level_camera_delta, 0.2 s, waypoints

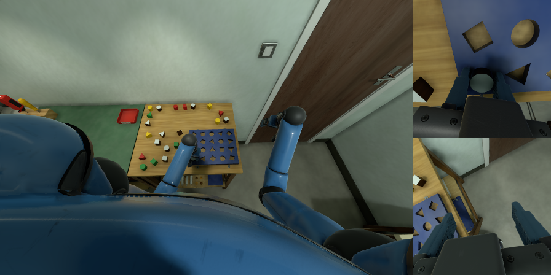R 349 607 416, 11 90 42, 97 0 -26, 94. L -83 820 319, 0 100 -1, 97 0 -23, 40. Base. Camera 1636, 0 87 50, 100 0 0

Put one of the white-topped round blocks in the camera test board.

R500500500 L500496500500500500508 B500500500
